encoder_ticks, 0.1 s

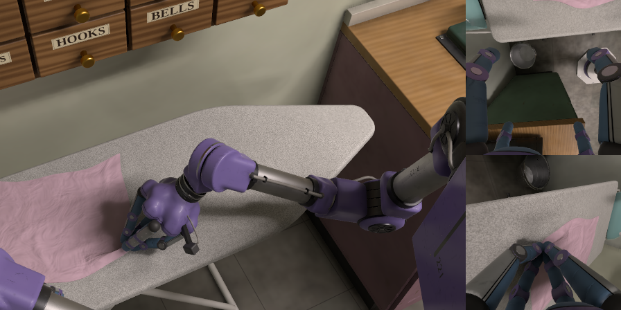R joints 4 11 114 51 -96 61, 621 -247 903, 58 21 -78, 76 -48 44, 1, tips 0 -10 181, 11 0 184, -1 10 184, -14 3 181. L joints 72 -16 38 53 -145 139, 763 62 1087, 0 0 -100, -38 -92 0, 195, tips 0 110 179, 110 0 179, 0 -110 179, -110 0 179. Camera 521 398 2136, -7 -58 -81, -100 -1 9
2095,2176,3348,2632,950,2745,1,0,-10,181,11,0,184,-1,10,184,-14,3,181,2871,1864,2485,2646,399,3625,195,0,110,179,110,0,179,0,-110,179,-110,0,179

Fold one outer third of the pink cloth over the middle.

2094,2175,3345,2629,949,2744,0,0,7,171,-14,0,166,0,-14,166,10,0,167,2872,1864,2483,2645,400,3624,195,0,110,179,110,0,179,0,-110,179,-110,0,179
